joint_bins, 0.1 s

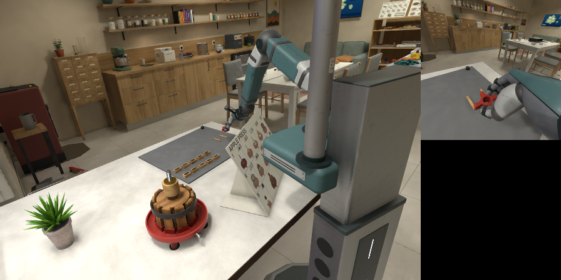R joints 1 56 100 -25 49, 715 19 104, 37 45 -82, 78 -63 1, 25, tips 15 26 124, 23 64 125, 7 69 125. Torso joints 728. Base. Camera -476 643 656, 83 -36 -42, -43 -90 -9

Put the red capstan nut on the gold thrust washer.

122 117 141 127 127 27 128 128 128 128 128 128 128 128 128 128 128 128 128
